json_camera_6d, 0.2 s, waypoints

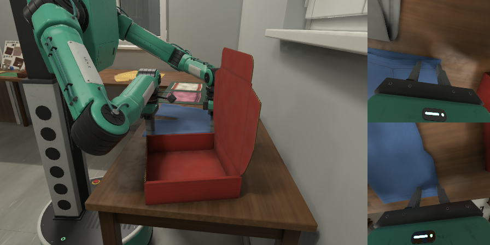R -132 33 922, -2 92 39, -11 39 -92, 40. L 121 18 971, -2 92 38, -11 38 -92, 40. Base. Camera 404, 2 -92 -39
{"right": {"position": [-0.132, 0.033, 0.922], "rotation": [0.994, 0.063, -0.091, -0.109, 0.386, -0.916], "gripper": 0.040}, "left": {"position": [0.121, 0.018, 0.971], "rotation": [0.993, 0.061, -0.097, -0.113, 0.377, -0.920], "gripper": 0.040}, "base": [0.000, 0.000, 0.000]}

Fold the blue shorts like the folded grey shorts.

{"right": {"position": [-0.133, 0.035, 0.922], "rotation": [0.994, 0.063, -0.091, -0.109, 0.386, -0.916], "gripper": 0.040}, "left": {"position": [0.121, 0.020, 0.971], "rotation": [0.993, 0.060, -0.097, -0.113, 0.377, -0.919], "gripper": 0.040}, "base": [0.000, 0.000, 0.000]}
